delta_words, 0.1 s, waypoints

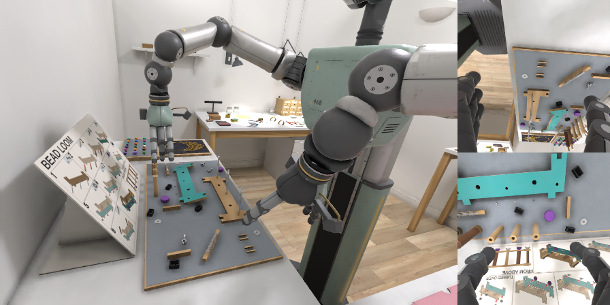R -198 272 666, 1 100 0, 33 0 -95, 96, tips 0 -59 145, 23 102 129, 0 55 147, -23 102 129. L 136 287 389, -13 91 39, -95 0 -32, 126, tips 0 76 145, 23 -74 147, 0 -74 147, -23 -74 147. Camera 456, 3 37 93, 100 -9 0

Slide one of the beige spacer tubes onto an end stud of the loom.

R left 5 down 20 near 3 tipaway 0 close 21t500509500i500500500m500486500r500500500 L right 0
